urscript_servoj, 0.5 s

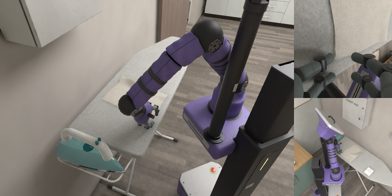R joints -106 37 -18 103 -12 72 150, 125 367 911, 36 -50 -79, 46 -64 61, 26, tips 18 -21 147, 18 21 146, -18 21 147, -18 -21 147. Torso joints 510. Camera -486 641 1609, 70 -29 -66, -38 -92 0
servoj([-1.8552, 0.6543, -0.3136, 1.7999, -0.2023, 1.2606, 2.6093])
rq_move(203)
set_thumb([0.018, -0.021, 0.147])
set_index([0.018, 0.021, 0.146])
set_middle([-0.018, 0.021, 0.147])
set_ring([-0.018, -0.021, 0.147])
set_torso([0.510])

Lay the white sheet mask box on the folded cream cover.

servoj([-1.7968, 0.4866, -0.2772, 1.7916, -0.1731, 1.2700, 2.5491])
set_torso([0.509])
